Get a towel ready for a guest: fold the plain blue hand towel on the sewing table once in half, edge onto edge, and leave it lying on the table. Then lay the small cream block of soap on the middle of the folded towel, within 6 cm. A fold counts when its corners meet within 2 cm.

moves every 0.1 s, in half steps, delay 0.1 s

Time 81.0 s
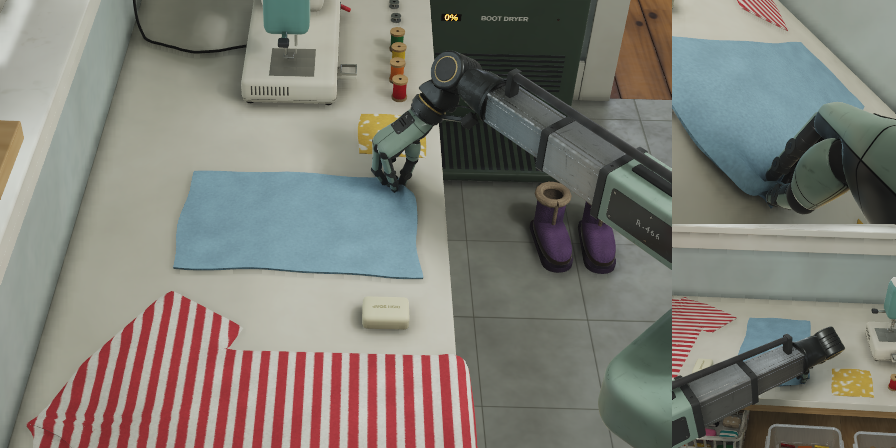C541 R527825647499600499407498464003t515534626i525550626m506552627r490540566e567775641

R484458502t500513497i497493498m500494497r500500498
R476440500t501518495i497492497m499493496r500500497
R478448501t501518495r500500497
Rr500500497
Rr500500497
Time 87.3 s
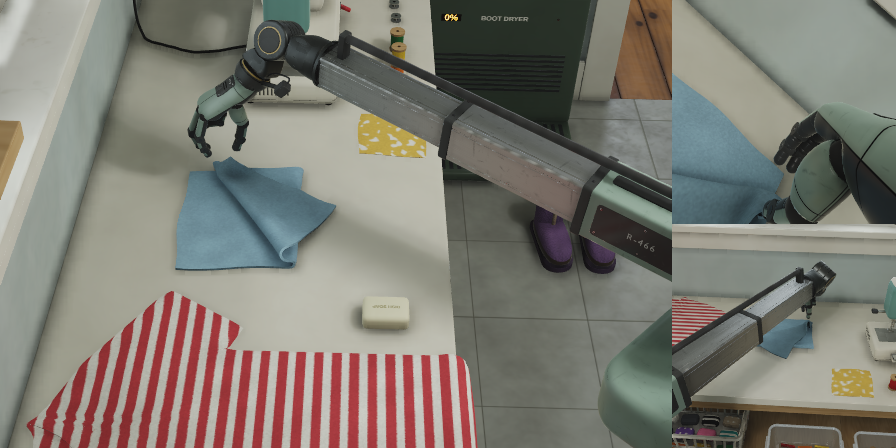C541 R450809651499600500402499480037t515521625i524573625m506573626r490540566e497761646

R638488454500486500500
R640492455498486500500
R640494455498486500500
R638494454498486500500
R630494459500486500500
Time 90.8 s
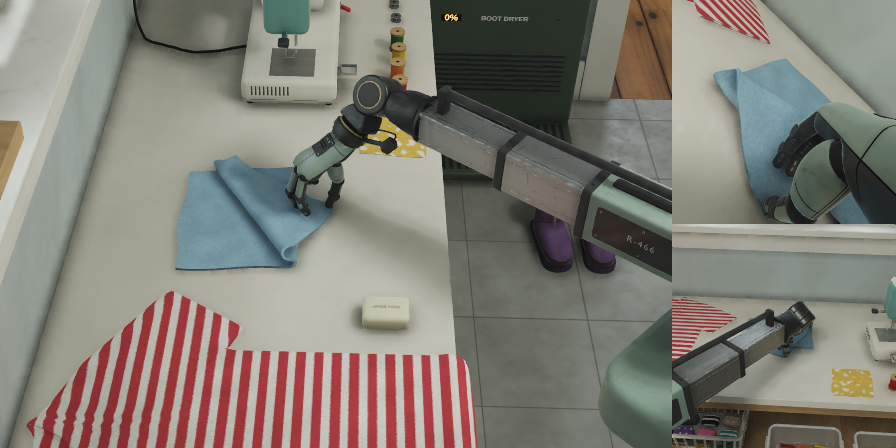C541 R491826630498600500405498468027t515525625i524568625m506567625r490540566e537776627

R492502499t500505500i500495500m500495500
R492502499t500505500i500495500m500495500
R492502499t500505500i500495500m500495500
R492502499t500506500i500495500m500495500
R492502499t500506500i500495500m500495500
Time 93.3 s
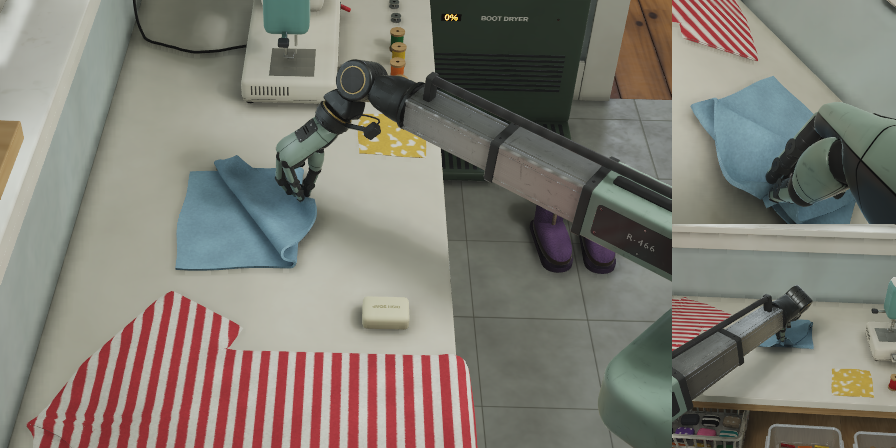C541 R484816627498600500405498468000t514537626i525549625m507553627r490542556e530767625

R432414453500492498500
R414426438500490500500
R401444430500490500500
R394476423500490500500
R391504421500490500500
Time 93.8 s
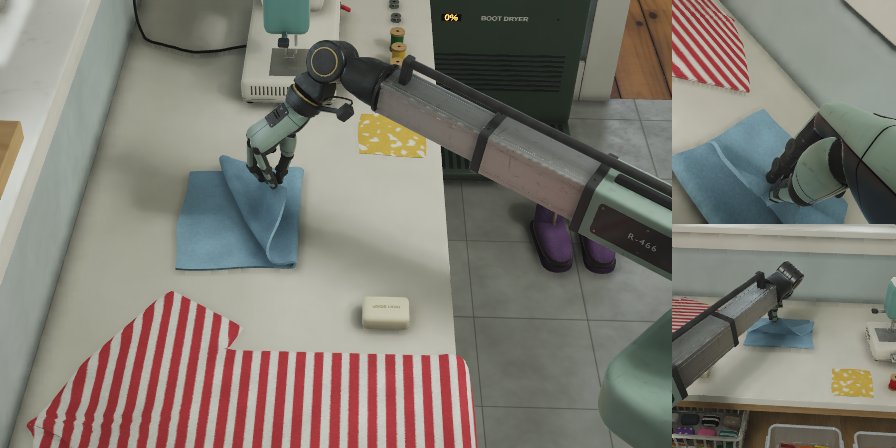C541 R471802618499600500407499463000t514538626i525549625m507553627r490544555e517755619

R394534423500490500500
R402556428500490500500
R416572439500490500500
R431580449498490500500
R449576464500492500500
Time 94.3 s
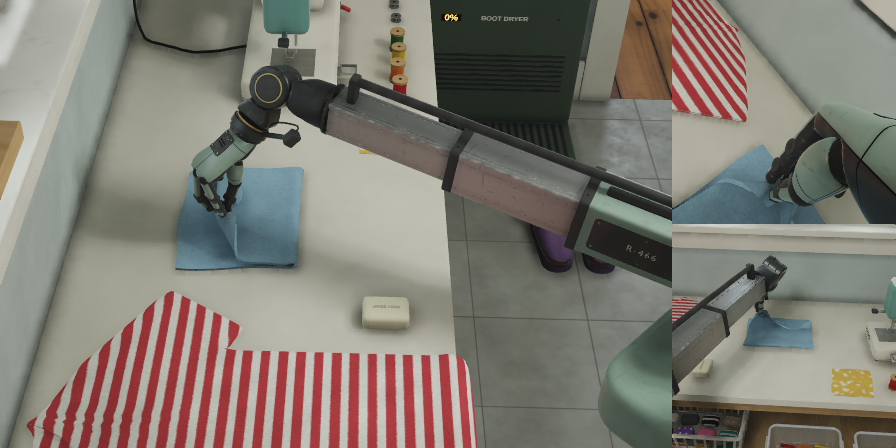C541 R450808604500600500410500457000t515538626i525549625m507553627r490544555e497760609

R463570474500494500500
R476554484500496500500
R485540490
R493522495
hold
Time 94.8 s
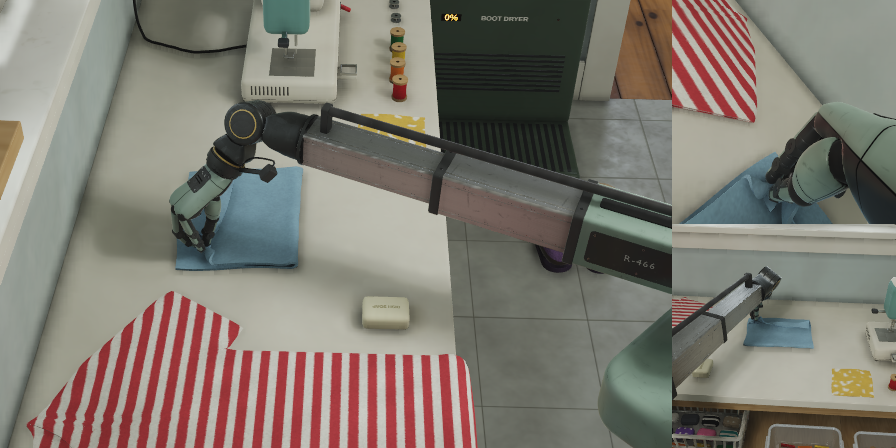C541 R442821598500600500412500453000t515538626i525549625m507553627r490544555e488771605

R500504500
hold
hold
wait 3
Rt501510497i499500500m500499498r500499502
Rt501495499i500512501m500511499r500499505
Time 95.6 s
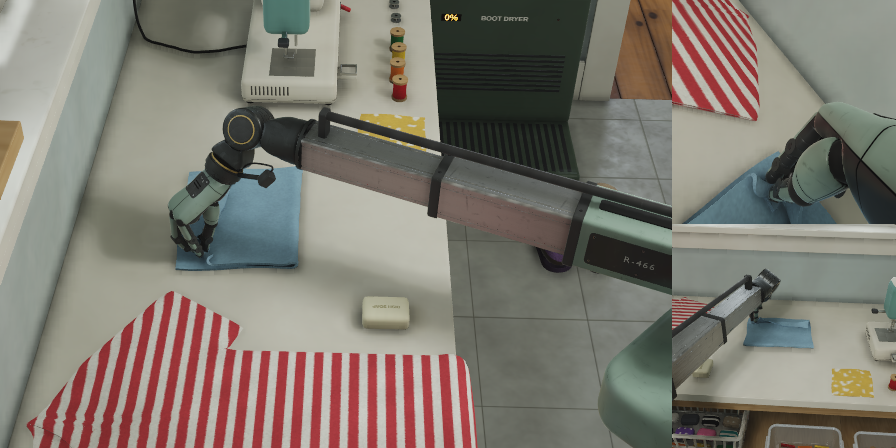C541 R442823598500600500412500453000t515538626i525549625m507553627r490544555e488772605

Rt500484499i500519501m500515499r500497507
Rt500481499i499521499m499518499r500499506
Rt500487499m500511500r500499505
Rt500495499i499506499m500505500r500499504
Rt500499500
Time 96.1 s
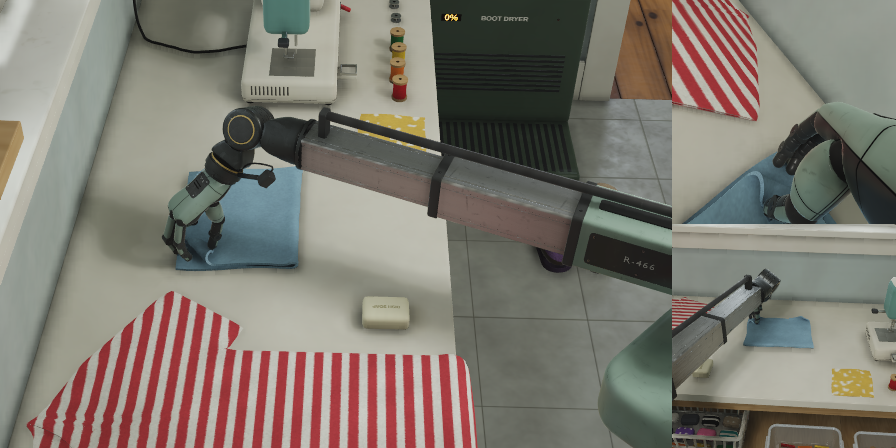C541 R442823598500600500412500453035t515522624i524571625m506572625r490541564e488772605

R502496502
R502484502
R502468502
R502448500
R506432501500502500500
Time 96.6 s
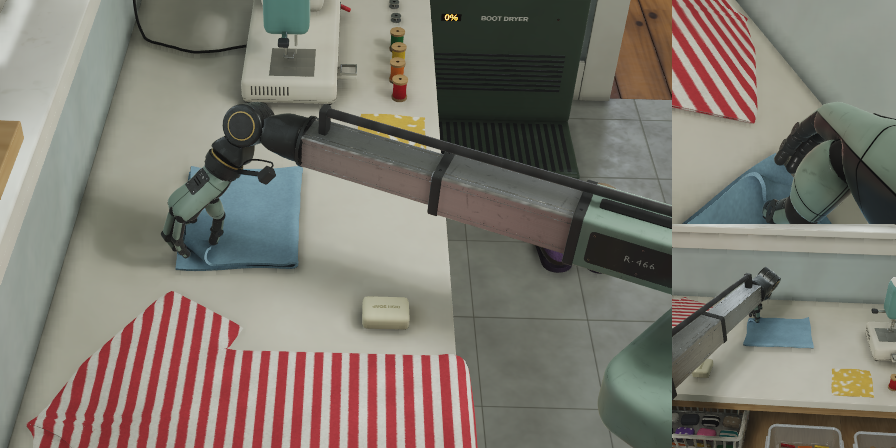C541 R442820598500600500412500453037t515521624i523573625m506573625r490540566e488771605

R524424500500510500500
R549426499500520500500
R575442497500532500500
R596462496500542500500
R606478496500548500500
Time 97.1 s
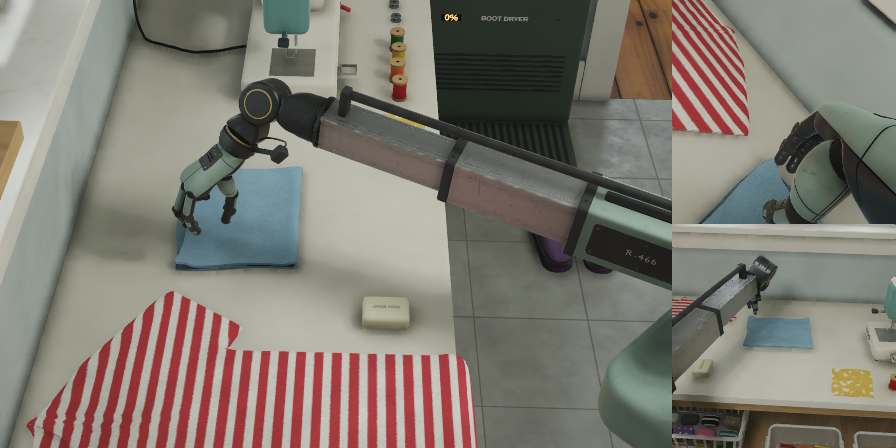C541 R450807598500600500407500464037t515521624i523573625m506573625r490540566e495760603

R612484495500552500500
R614486495500552500500
R614488495500554500500
R614488497500552500500
R612488497500552500500
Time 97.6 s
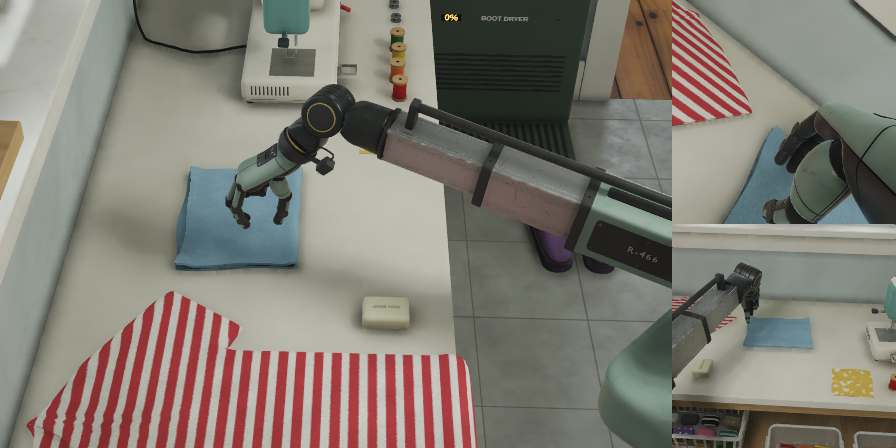C541 R472804596500600500400500498037t515521624i523573625m506573625r490540566e520757592

R612488497500552500500
R612490497500552500500
R604490496500554500500
R593490498502552500500
R573492499502546500500
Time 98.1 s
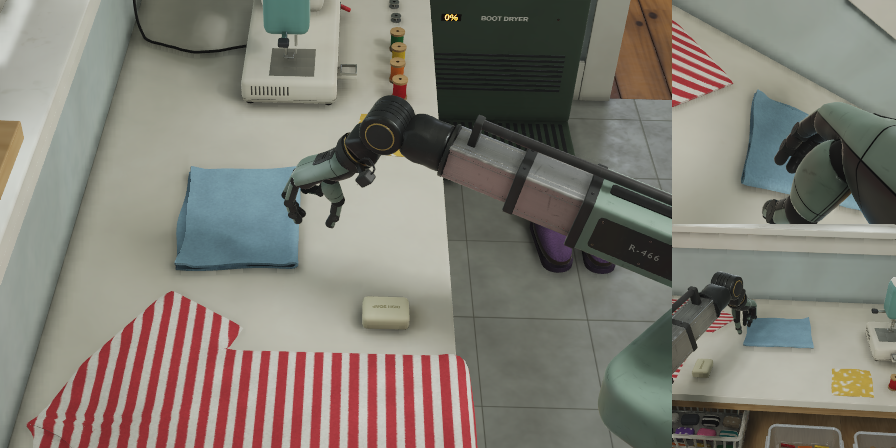C541 R493802595500600500406500534037t515521624i523573625m506573625r490540566e542756582

R555494500500538500500
R533496499500526500500
hold
hold
hold
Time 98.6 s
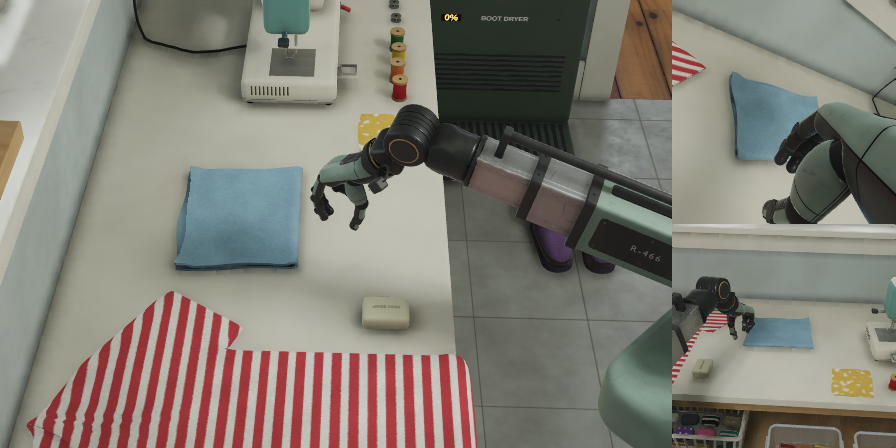C541 R502801594499600500415499553037t515521624i523573625m506573625r490540566e551756575

hold
hold
R481502519500500498500
R458504540
R427508566498500498500
R405510583
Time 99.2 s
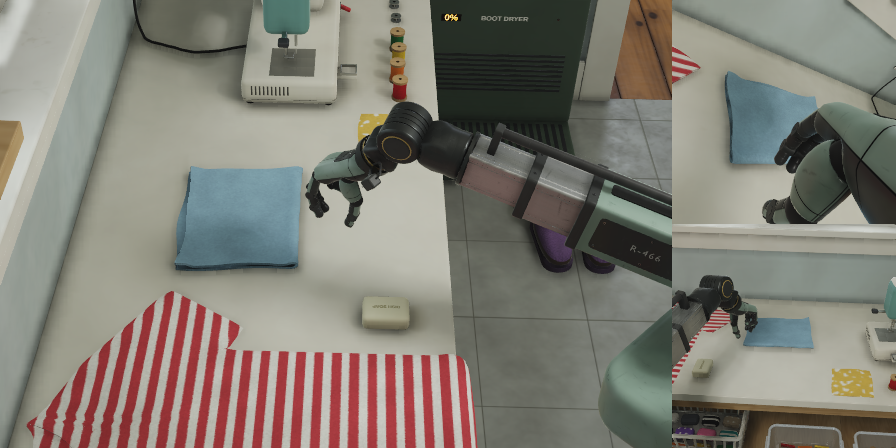C541 R498802598500600500415500553037t515521624i523573625m506573625r490540566e548756576

R391512595498500498500
R386512600
R385512602
R385514602498500500500
R385514602
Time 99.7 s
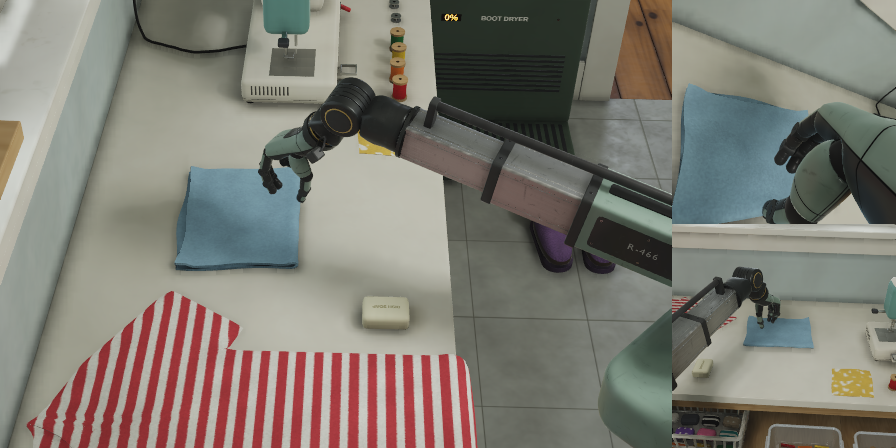C541 R477804616502600499415502553037t515521624i523573625m506573625r490540566e527757593

R383514602498500498500
R385518602
R386524600
R388538596
R395550591500500500500
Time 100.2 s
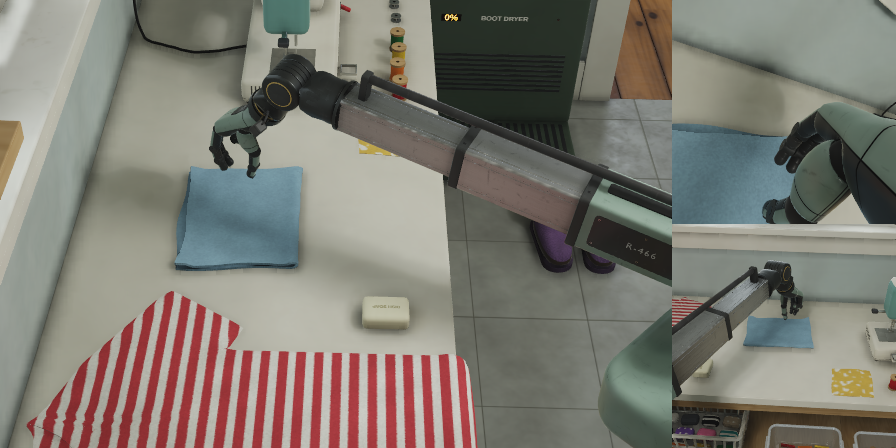C541 R455808636503600498415504553037t515521624i523573625m506573625r490540566e503759613

R418564575498500498500
R444570552
R469562528
R486552512
R495536505
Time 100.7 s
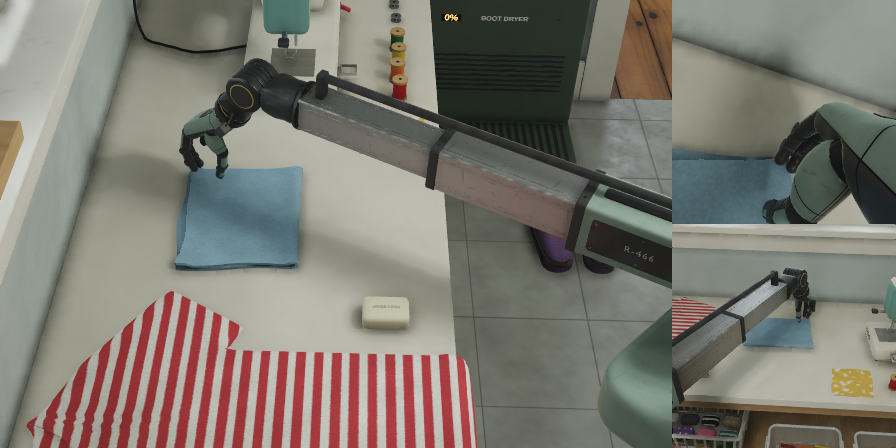C541 R441821648505600497415505553037t515521624i523573625m506573625r490540566e487768626

R500524502
hold
hold
hold
hold
R502486502
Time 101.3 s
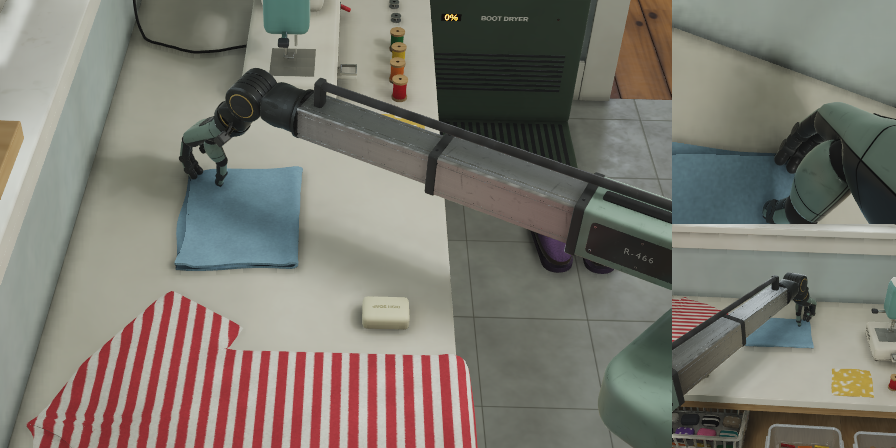C541 R441825648504600497415505553037t515521624i523573625m506572625r490540566e486773627

R504470501
R513444494i501500501
R527424484
R547406473
R560402465i499500499
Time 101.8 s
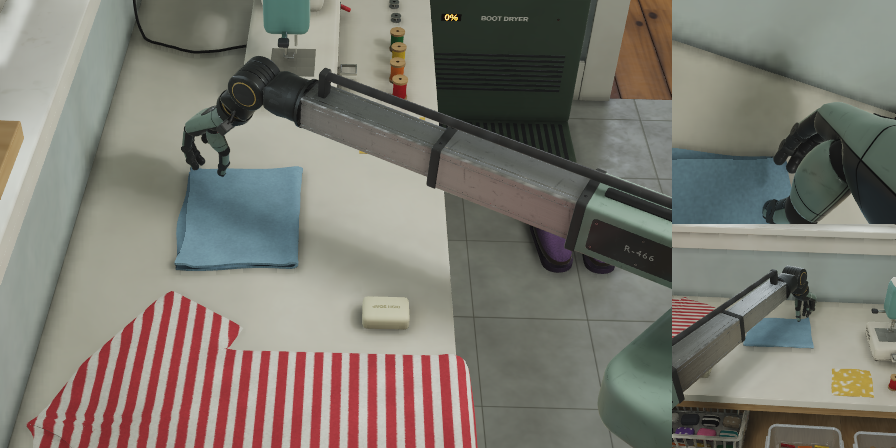C541 R443816647504600497415505553037t515521624i524573626m506573625r490540566e488767626

R551426471
R533456483
hold
R504492499
hold
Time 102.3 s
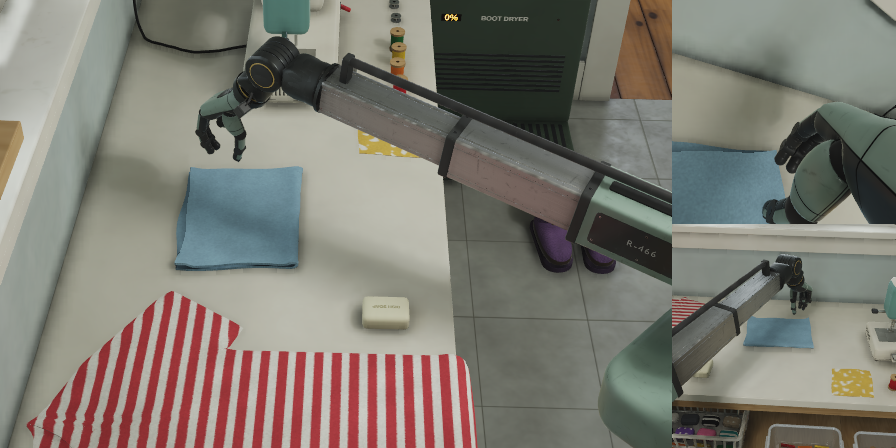C541 R450805642504600497415505553037t515521624i523573625m506573625r490540566e496756621

hold
R519498481500508500500t500498500i500502500m500502500
R541500460500516500500t500495500i500505500m500506500
R567498429502526500500t500491500i500508500m500509500
R586498410502534500500t500489500i500510500m500510500
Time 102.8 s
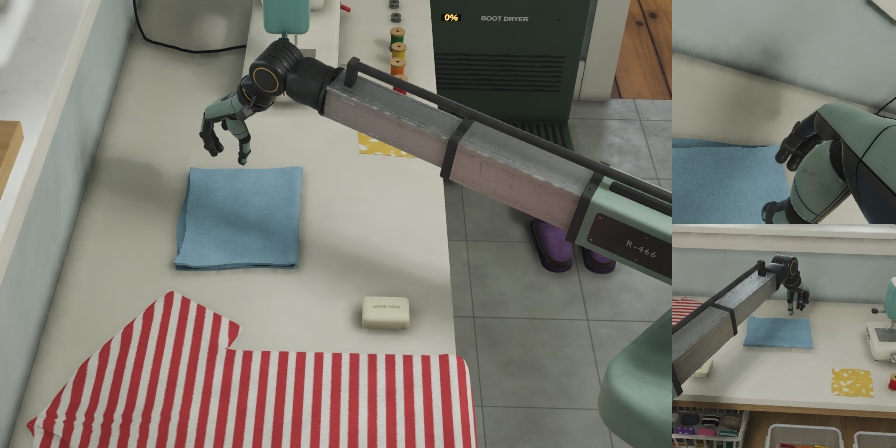C541 R454805639504600497418505557044t515518624i523576625m507577625r490540566e498756618

R599498396502538500500t500489500i500511500m500510500
R604500390502540500500t500489500i500511500m500510500
R606500389502540500500t500489500i500511500m500511500
R606500389502540500500t500491500i500508500m500508500
R606500389502540500500m500505500
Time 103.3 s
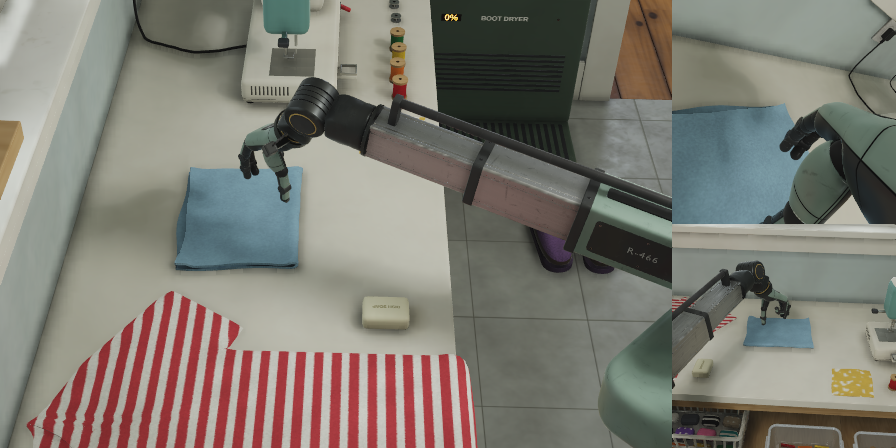C541 R473805617503600498435504576079t515500625i523594625m507594625r490540566e513757594

R604500388502542500500
R604500388502542500500
R606502389502542500500
R606502389500540500500
R606502389500540500500
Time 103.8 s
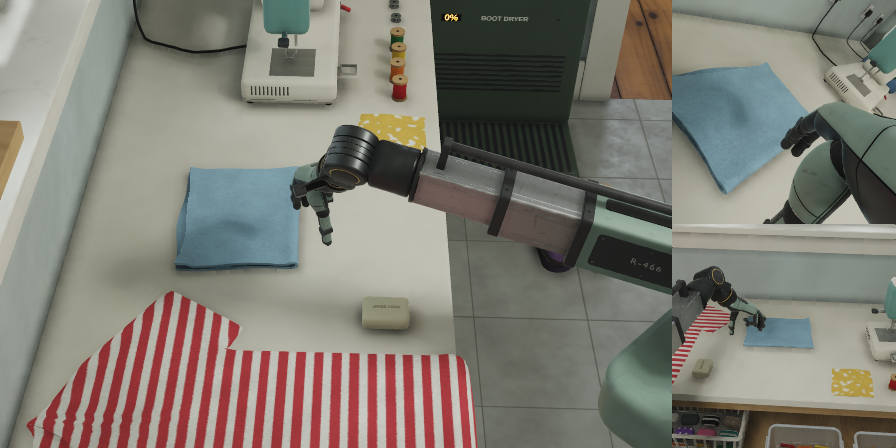C541 R493805595501600499459502591085t515496625i523597625m507597625r490540566e529758569

R606502389500540500500
R604504390502540500500
R596504397502540500500
R586502410500540500500
R568502427500536500500
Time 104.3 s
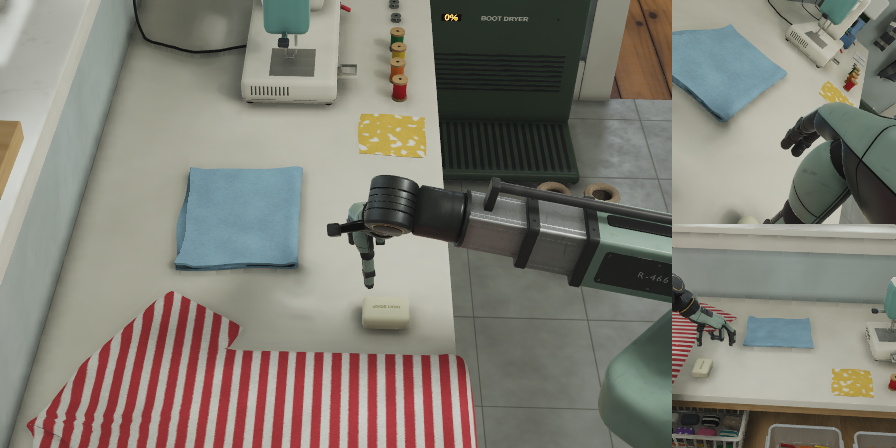C541 R513806573500600500486500599085t515496625i523597625m507597625r490540566e544759547

R551500447500530500500
R529500468500520498500
hold
hold
hold
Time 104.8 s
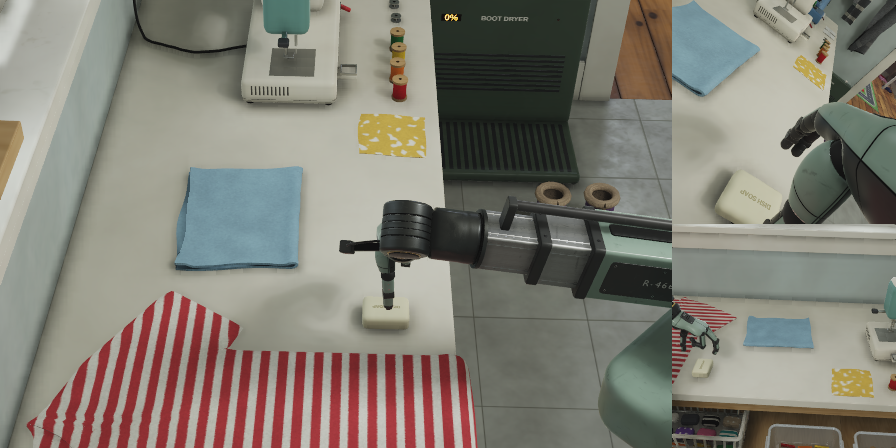C541 R521806564500600501502499600085t515496625i523597625m507597625r490540566e549760537

hold
R502524502
R502550502
R502574502
R502580502
R502570502
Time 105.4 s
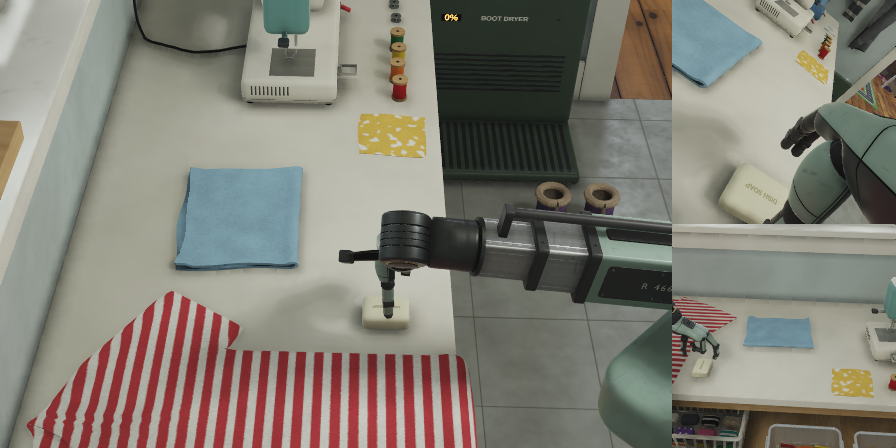C541 R521812564500600500502500600085t515496625i523597625m507597625r490540566e549765537

R502554502
R500538502
R500526502
hold
hold
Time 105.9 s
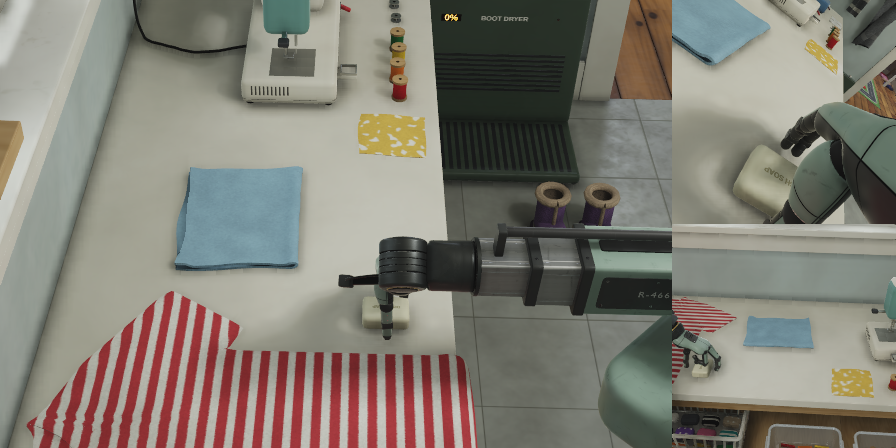C541 R521823564500600500502500600085t515496625i523597625m507597625r490540566e549774537

hold
hold
Rt500501500i500497500m500498500
Rt500504500i500494500m500495500
Rt500504500i500494500
Rt500504500i500494500m500495500
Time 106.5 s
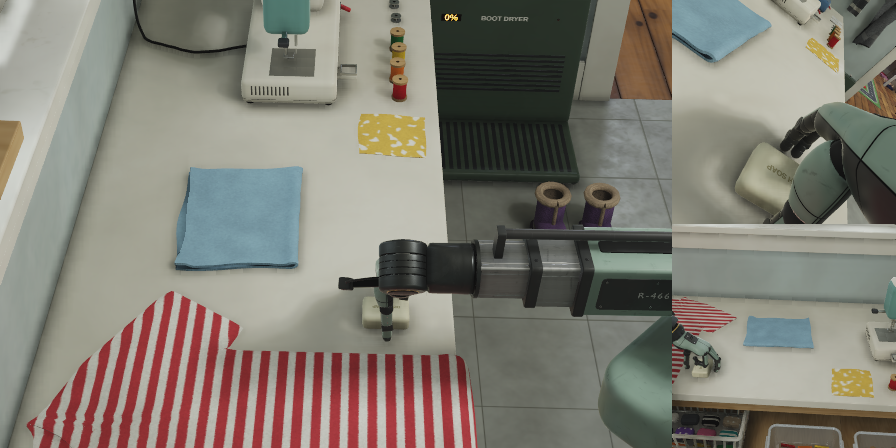C541 R521824564500600500502500600079t515499625i523592625m507593625r490540566e549774537

Rt500504500i500494500m500495500
Rt500504500i500494500m500495500
Rt500504500i500494500m500495500
Rt500504500i500494500m500495500
Rt500504500i500495500m500495500
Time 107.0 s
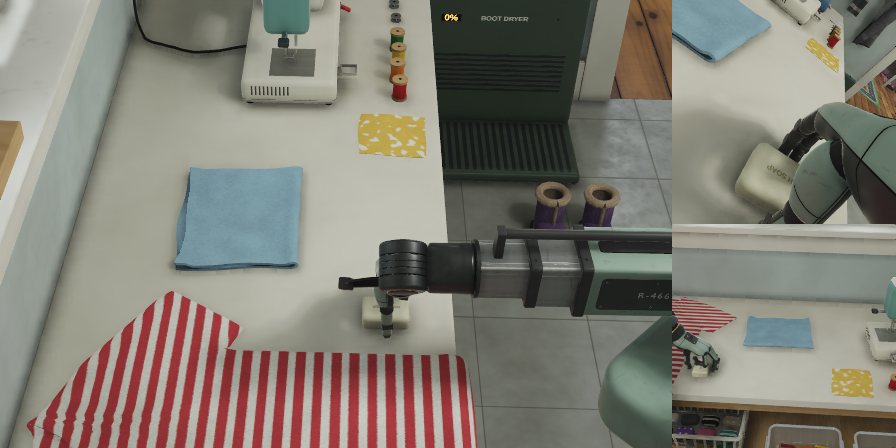C541 R521824564500600500502500600064t515505625i523583625m507586625r490540566e549774537

Rt500504500i500495500m500495500
Rt500504500i500495500m500495500
Rt500504500i500495500m500495500
Rt500504500i501500500m500495500
Rt500499500i500501500m500495500
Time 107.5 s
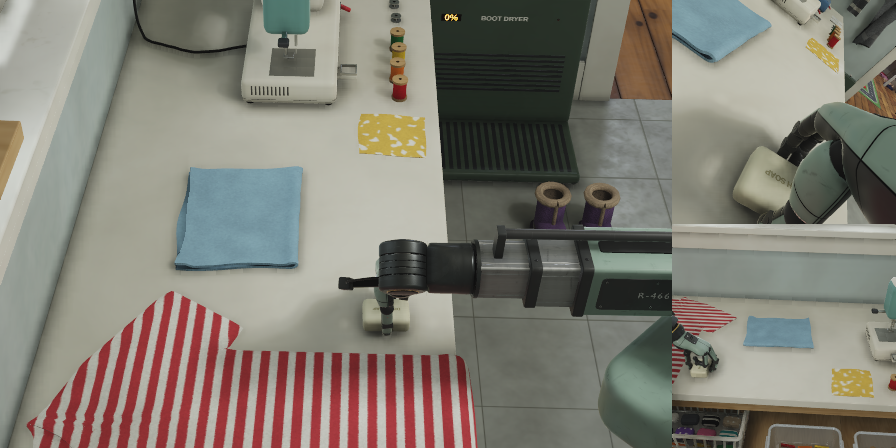C541 R521824564500600500502500600053t515509625i523577625m506578625r490540566e549774537

Rt500505500i500497500m500498500
Rt501517498i499491499m500493498r500500498
Rt502528496i499487498m499489497r500500497
Rt502530494i499486497m499487495r500500497
Rt502531494i499484497m499484495r500500497
R500490502r500500497
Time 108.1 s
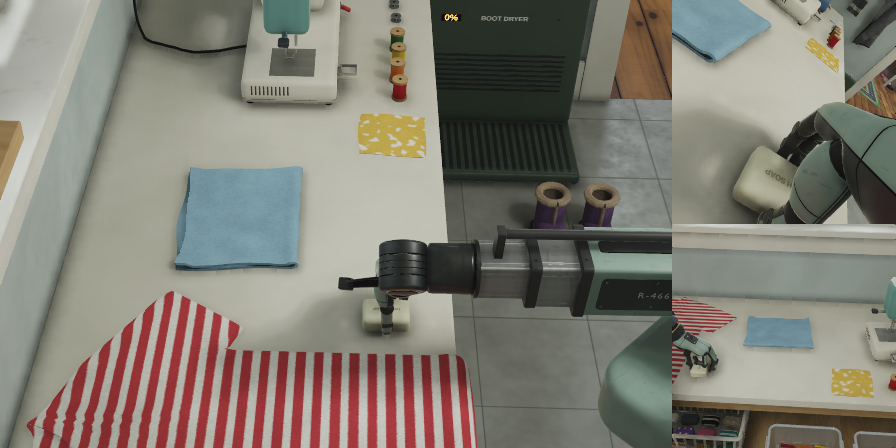C541 R521824564500600500502500600049t515512624i524576625m506576625r490540564e549774537

R499476504r500500497
R492454511m500485496r500500497
R485438516
R485446516r500501497
R490466511
